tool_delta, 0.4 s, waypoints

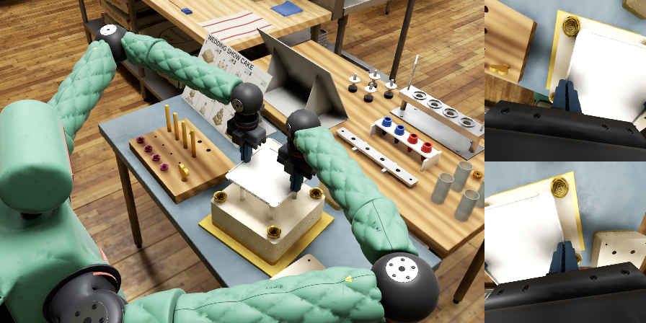R 161 927 949, 0 100 0, 75 0 -66, 3. L 22 928 1071, 0 100 0, 75 0 -66, 3. Base. Camera 1151, 1 66 75, 100 -1 0

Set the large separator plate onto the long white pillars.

R500501518500500499498 L500500517500500499497 B500500500
